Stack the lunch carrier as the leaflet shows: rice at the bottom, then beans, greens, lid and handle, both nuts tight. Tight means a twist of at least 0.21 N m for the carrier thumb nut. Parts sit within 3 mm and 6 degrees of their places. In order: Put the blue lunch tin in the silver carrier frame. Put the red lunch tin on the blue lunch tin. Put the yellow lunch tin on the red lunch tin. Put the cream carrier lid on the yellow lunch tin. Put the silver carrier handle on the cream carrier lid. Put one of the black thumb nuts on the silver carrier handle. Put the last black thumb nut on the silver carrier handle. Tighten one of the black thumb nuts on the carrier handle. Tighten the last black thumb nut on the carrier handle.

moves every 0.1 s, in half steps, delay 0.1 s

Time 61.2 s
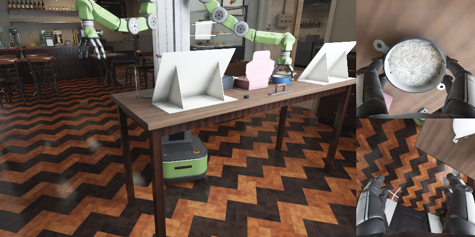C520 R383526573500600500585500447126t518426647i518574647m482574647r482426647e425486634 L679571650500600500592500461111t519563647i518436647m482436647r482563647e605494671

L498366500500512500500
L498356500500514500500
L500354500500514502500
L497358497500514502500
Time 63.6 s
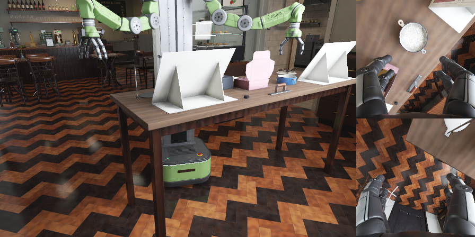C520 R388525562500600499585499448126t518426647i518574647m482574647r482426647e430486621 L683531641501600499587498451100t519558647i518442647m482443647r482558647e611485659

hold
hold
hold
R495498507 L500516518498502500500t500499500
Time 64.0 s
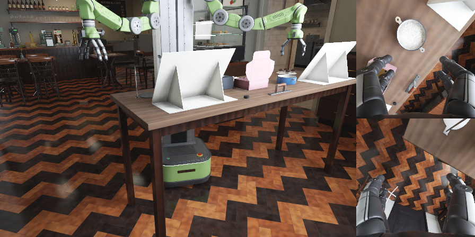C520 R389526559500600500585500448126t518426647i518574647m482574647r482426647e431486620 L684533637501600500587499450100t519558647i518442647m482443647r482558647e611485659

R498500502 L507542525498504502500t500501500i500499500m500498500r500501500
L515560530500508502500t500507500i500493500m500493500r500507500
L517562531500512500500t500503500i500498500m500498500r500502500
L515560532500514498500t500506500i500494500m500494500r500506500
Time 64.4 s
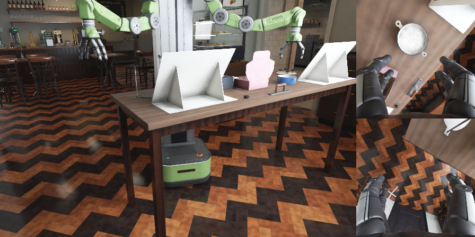C520 R389526560500600500585500448126t518426647i518574647m482574647r482426647e431486620 L686541643500600500585500447107t519562647i518439647m482439647r482561647e612487661

L512558534500514498500t500501500i500499500m500498500r500502500
L512556536500514498500t500506500i500493500m500493500r500507500
L512558536500512498500t500501500i500499500m500499500r500501500
L513554532500508498500t500506500i500494500m500495500r500505500
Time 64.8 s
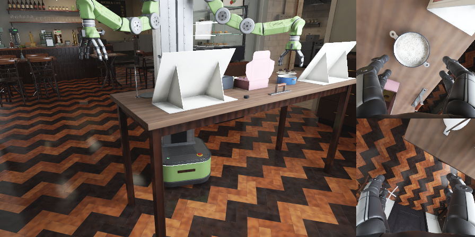C520 R389526560500600500585500448126t518426647i518574647m482574647r482426647e431486620 L690553650499600500579500439117t519566647i518434647m482433647r482567647e614489664

L510548527500506498500t500510499i500490499m500491499r500509499
L506528517t500512496i500485495m500485495r500515495
Lt500514493i500486493m500485493r500515493
L498498502t500510494r500510494
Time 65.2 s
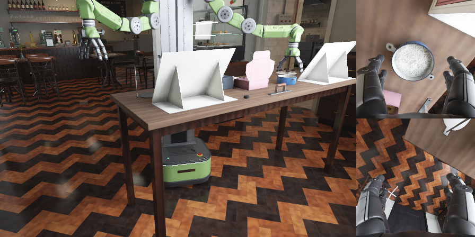C520 R389526560500600500585500448126t518426647i518574647m482574647r482426647e431486620 L692562654500600500577500436126t519578644i518422644m482422644r482578644e616489666

hold
hold
hold
hold
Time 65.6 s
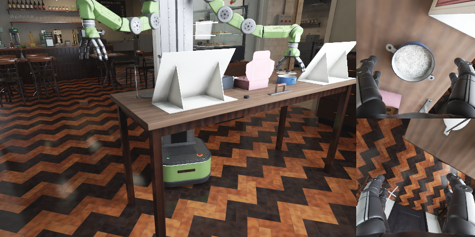C520 R389526560500600500585500448126t518426647i518574647m482574647r482426647e431486620 L692562654500600500577499436126t519586639i518415640m482414640r482586640e616489666

L483508496500502500500
L468520493500504500500
L468538495500504500500
L483548498500504500500t500495503i500503502m500504503r500497502
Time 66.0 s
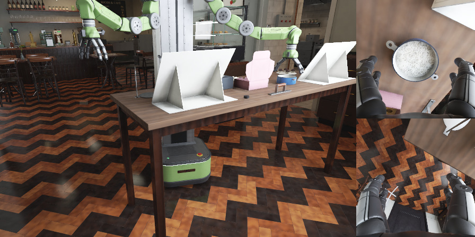C520 R389526560500600500585500448126t518426647i518574647m482574647r482426647e431486620 L688565653500600500576500435126t519586639i518414640m482414640r482586640e613492666

L494548499i500505503m500506503r500495503
L500540500t500486506i500519508m500521508r500480508
L500522502t500500499i500501501m500503502r500498501
Lt500493503i500513505m500514505r500487505
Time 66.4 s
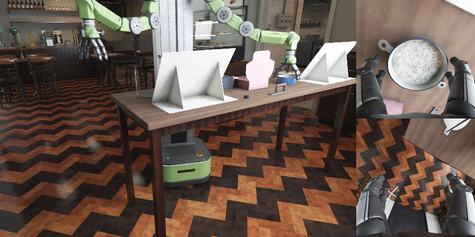C520 R389526560500600500585500448126t518426647i518574647m482574647r482426647e431486620 L687574653500600500575500434126t519576644i518425645m482426645r482575645e613494665

L498498502t500505499i500494498m500492497r500507498
Li500495498r500506498
hold
hold
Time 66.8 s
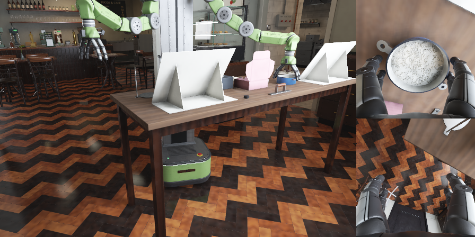C520 R389526560500600500585500448126t518426647i518574647m482574647r482426647e431486620 L687574653500600500575500434126t519581643i518421643m482420643r482580644e613494665

L500500498t500491504i500504503m500505503r500494503
L501500496t500488503i500508503m500508503r500491503
Lt500486503i500513503m500512503r500487503
Lt500493500i500512501m500511501r500490501
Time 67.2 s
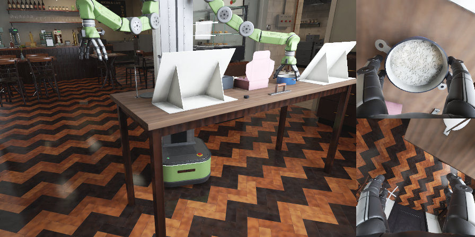C520 R389526560500600500585500448126t518426647i518574647m482574647r482426647e431486620 L687575652500600500575500434125t519569647i518428646m482428646r482571646e613493665

Lt500499500i500506500m500506500
Lt500511497i500504500m500505500
Lt500500501i500517503m500516503r500483503
L498498502t500484505i500536503m500535503r500463503
Lt500469506i500551498m500550498r500447499
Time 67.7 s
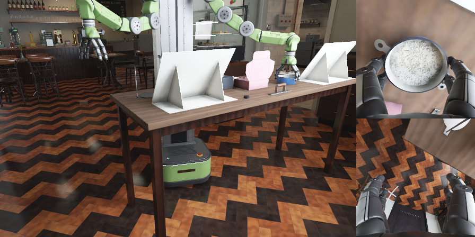C520 R389526560500600500585500448126t518426647i518574647m482574647r482426647e431486620 L687575652500600500575500434118t519571646i518437647m482438647r482566646e613493665

hold
Li500549497m500548497r500447498
Lr500447498
hold
L498500500
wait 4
L498494502
L498488502
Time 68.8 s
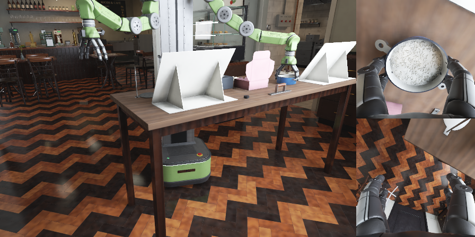C520 R389526560500600500585500448126t518426647i518574647m482574647r482426647e431486620 L687575652500600500575500434113t519567648i518439648m482439648r482566647e613493665

L500480502
L500472500
L498474502
L497478503
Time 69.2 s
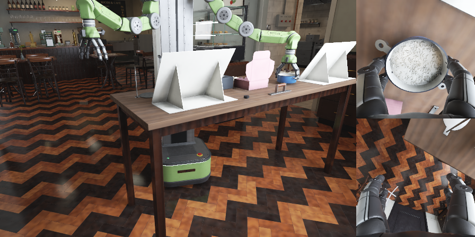C520 R389526560500600500585500448126t518426647i518574647m482574647r482426647e431486620 L687571652500600500575500434112t519567648i518439648m482439648r482566647e612494665

L498484502
hold
hold
hold
L497462505
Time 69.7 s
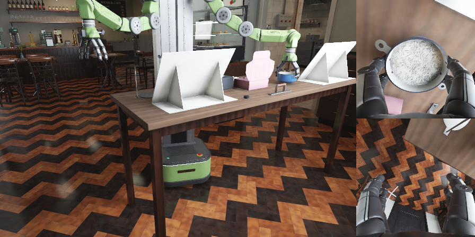C520 R389526560500600500585500448126t518426647i518574647m482574647r482426647e431486620 L687569652500600500575500434112t519567648i518439648m482439648r482566647e612494665

L495424507500502500500
L495386505500506500500
L492372500500510500500
L491362486500512500500
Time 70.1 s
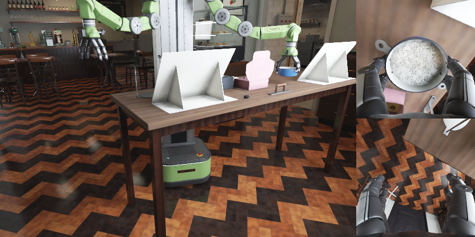C520 R389526560500600500585500448126t518426647i518574647m482574647r482426647e431486620 L687554653500600500573500432112t519567648i518439648m482439648r482566647e610492666

L485364470500512502500
L478372454500512502500
L470382437500514502500
L460396421498516502500
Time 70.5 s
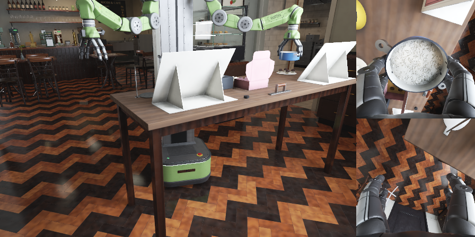C520 R389526560500600500585500448126t518426647i518574647m482574647r482426647e431486620 L684531647501600500568499427112t519567648i518439648m482439648r482566647e610485663

L455408405498516502500
L448426395500514502500
L445440387500514502500t498476503i501549497m501549497r501446498
L440452384500514500500
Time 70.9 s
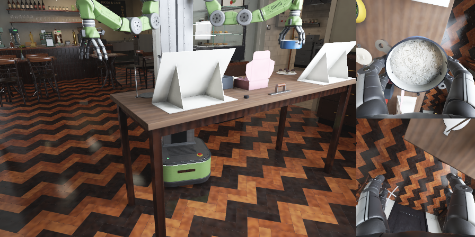C520 R389526560500600500585500448126t518426647i518574647m482574647r482426647e431486620 L674512626500600500559500419112t519567648i518439648m482439648r482566647e606473652

L438460384498514500500i501549497m501549497r501447498
L433466388498514500500
L427468391498514502500
L420472395500516502500
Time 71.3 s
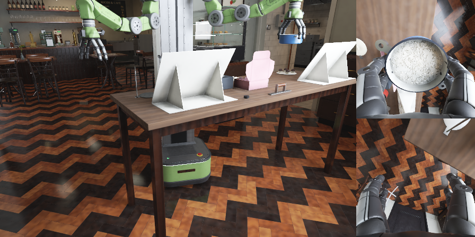C520 R389526560500600500585500448126t518426647i518574647m482574647r482426647e431486620 L663505606500600500552500414112t519567647i518439648m482439648r482566646e601470645

L414474398500516500500
L407478401498516500500
L404482406498514500500
L399486413498514500500
